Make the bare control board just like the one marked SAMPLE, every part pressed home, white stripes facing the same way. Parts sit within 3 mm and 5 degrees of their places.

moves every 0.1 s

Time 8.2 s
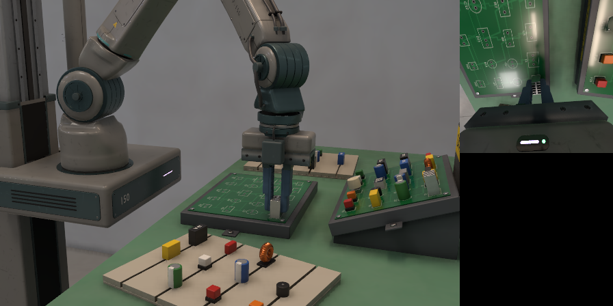C514 R521571449500600500594500467015e483457507

R500500500500500500514
R500500500500500500506
hold
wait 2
R500493500
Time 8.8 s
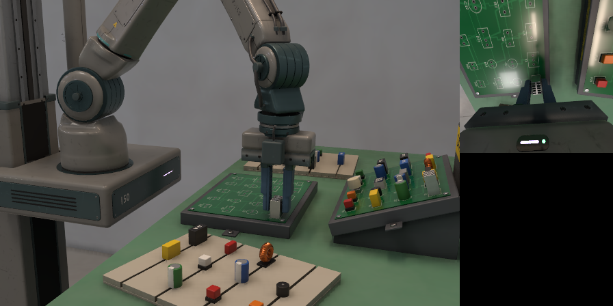C514 R521571449500600500594500467021e483457507

R499485500
R490480492
R478481482500501500505
R467487472500502500500
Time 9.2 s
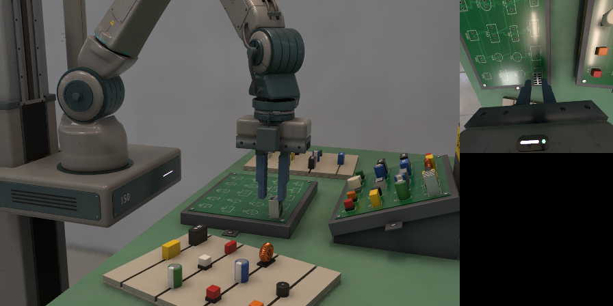C514 R517564446500600499594500466023e479454507

R463493469500504500500
R461499468501506501500
R461500468501508501500
R461500468500510500500
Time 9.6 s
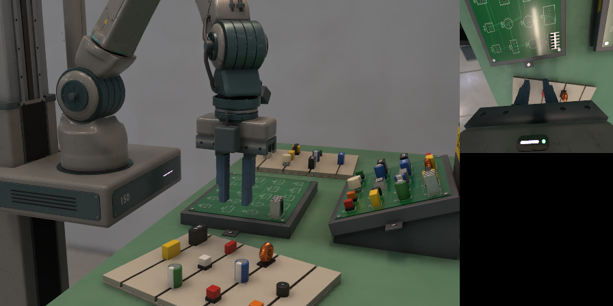C514 R501562434500600500591500459026e474453500

R461500468499510500500
R461502468500510500500
R463503469500510500500
R471506476500509500500
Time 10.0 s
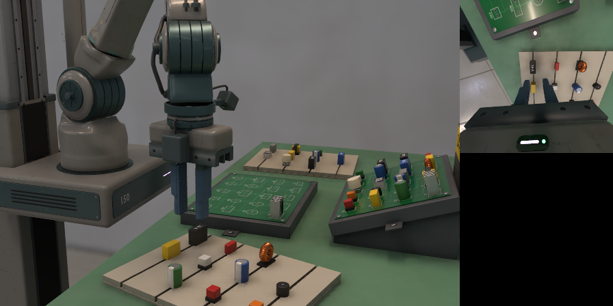C514 R485563421500600500584500447026e472454492

R481507484499506500500
R491508493500503500500
R497507497
R500505500
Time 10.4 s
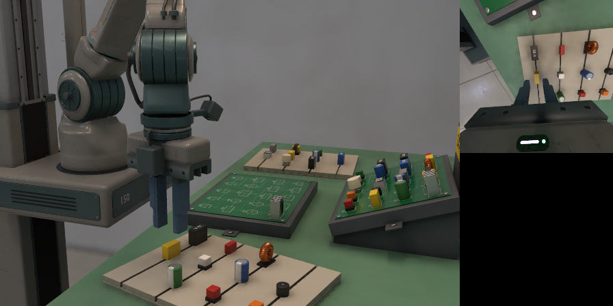C514 R480566417500600500581500442026e472456488

R501503500
hold
R500501500
hold
hold
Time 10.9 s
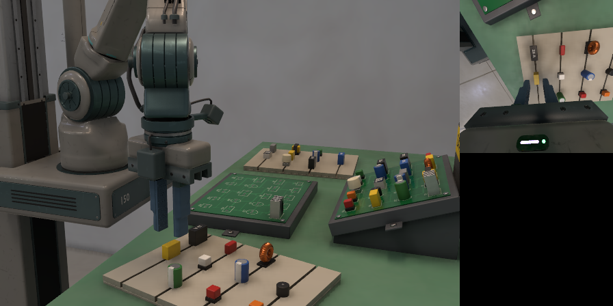C514 R480567417500600500581500442026e472457487

hold
R500505500
R500510500
R500514500
R500514500
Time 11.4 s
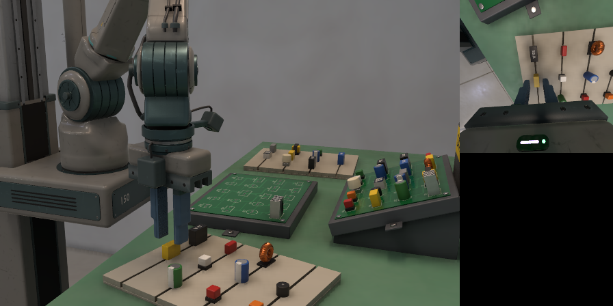C514 R480570417500600500581500442026e473458486

R500513500
R500510500
R499506500
hold
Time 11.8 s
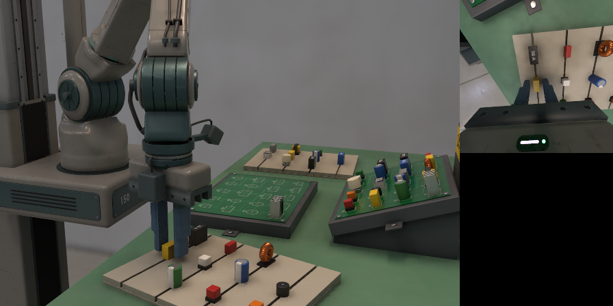C514 R480575417500600500581500442026e474460484

R500500500
R501499500500500500474
hold
R500500500
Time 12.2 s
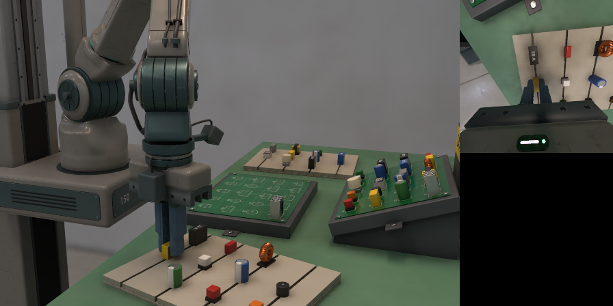C514 R481575417500600500581500442011e474460484

hold
R500499500
R500492500
R500482501
R504468507
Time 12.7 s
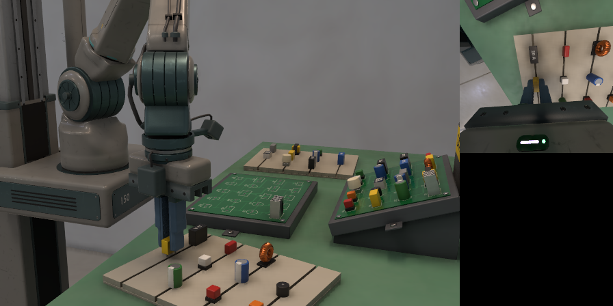C514 R480571417500600500581500442011e473458485

R509460516
R516465532500497501500
R522478545500494501500
R526490552500491501500
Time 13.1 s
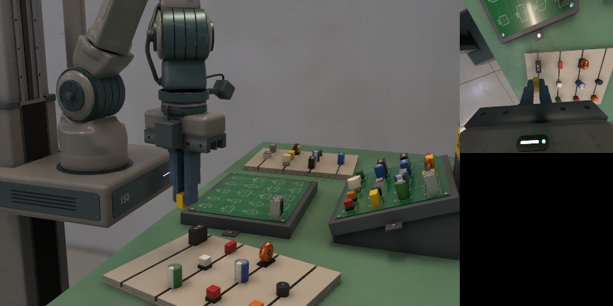C514 R486558428500600500583500445011e468450499

R526497554500489500500
R526501553500487500500
R524503549501487500500
R518505536501489500500
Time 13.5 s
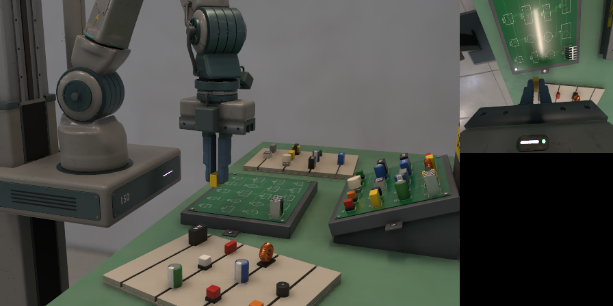C514 R497558450500600500591500460011e464445510

R511507521500492500500
R505508509
R502507503
R500505500
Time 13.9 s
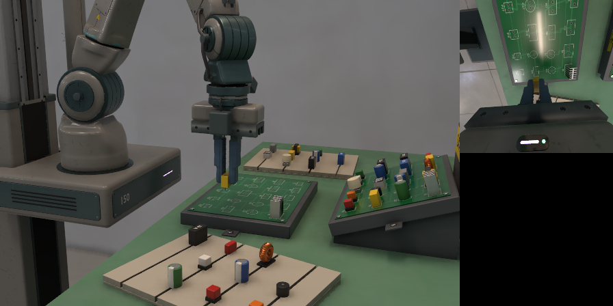C514 R500561455500600499594500466011e464445512

R499503500
hold
R500500500
hold
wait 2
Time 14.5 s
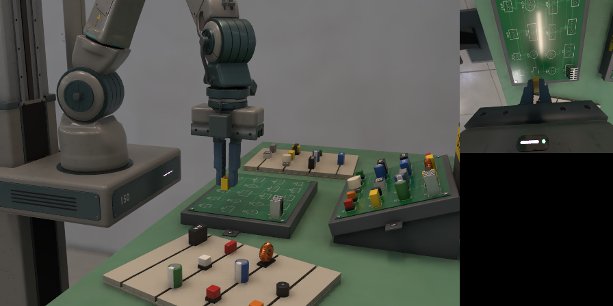C514 R500562455500600500594500466011e465446511

R501504502
R502509505
R502514506
R502515504
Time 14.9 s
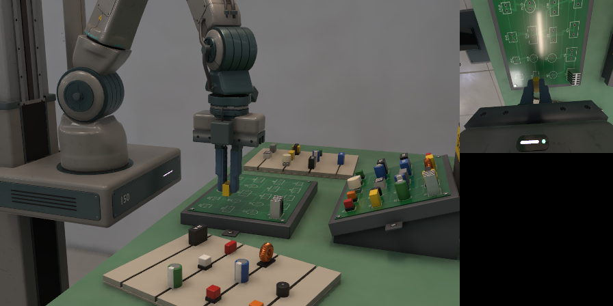C514 R501566457500600500594500466011e466446511

R501514502
R500512500
R500510500
R500508500e507504499
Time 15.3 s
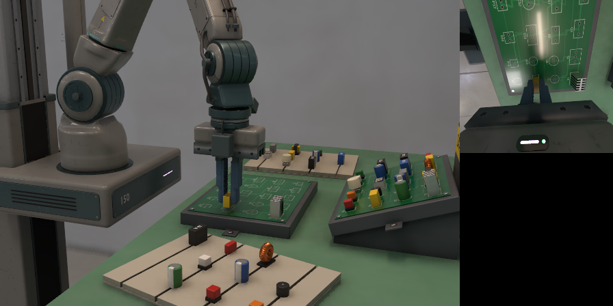C514 R501570457500600500594500466011e470448510

R500507500e506503500
R500507500e506503499
R500505500
hold
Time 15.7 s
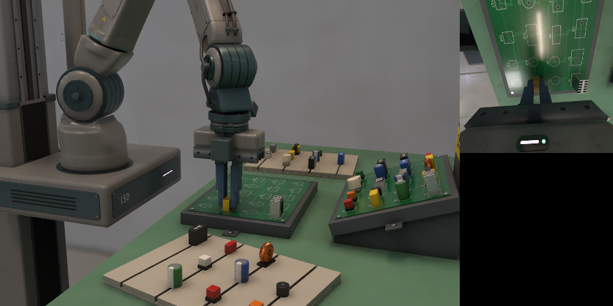C514 R501572457500600500594500466011e471449509

R500503500500499500500
hold
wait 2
R500500500500500500500
hold
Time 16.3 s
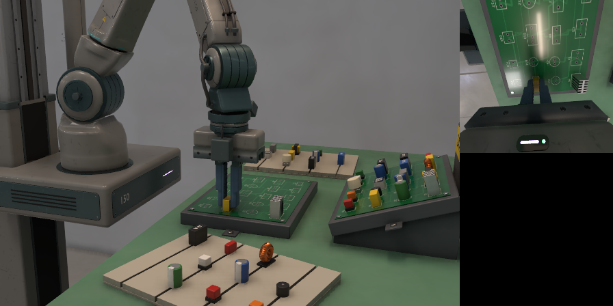C514 R501572457500600500594500466011e471449509

hold
hold
R500500500500500500515
R500500500500500500506
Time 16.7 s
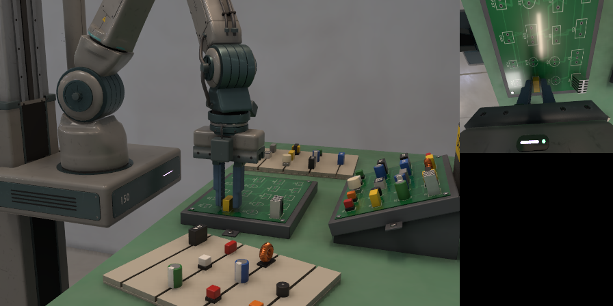C514 R501572457500600500594500466026e471449509

hold
hold
R500497500
R500489500
